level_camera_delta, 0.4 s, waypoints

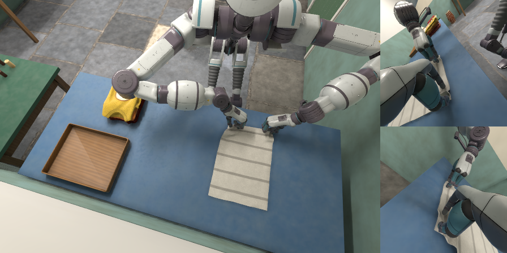R 240 1031 446, -2 98 -21, 95 -4 -31, 10, tips 21 37 152, 23 80 153, 9 54 90. L 432 1032 412, -6 98 -19, 99 4 -11, 9, tips 21 -36 151, 24 -78 153, 9 -54 90. Base. Camera 1053, -2 92 40, 100 2 0

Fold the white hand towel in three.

R505502498500500499490t502520495i502482496m500500494 L496501499500500500491t502481496i503517495m500500494 B500500500
